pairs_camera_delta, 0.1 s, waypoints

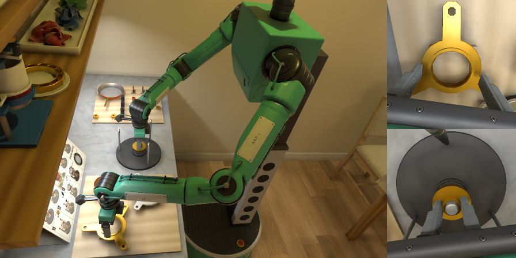R -257 71 1326, -15 75 65, -15 -67 73, 29. L -298 335 1019, -15 75 65, 2 -65 76, 92. Base. Camera 1015, 14 -75 -65

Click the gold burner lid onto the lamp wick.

R: position x=-1 y=+7 z=+6 rotation rx=+0.0 ry=+0.0 rz=-0.3 grip=-9 | L: position x=-2 y=+1 z=+0 rotation rx=+0.0 ry=+0.0 rz=-0.1 | base forward=+0 left=+1 turn_left=+0.0
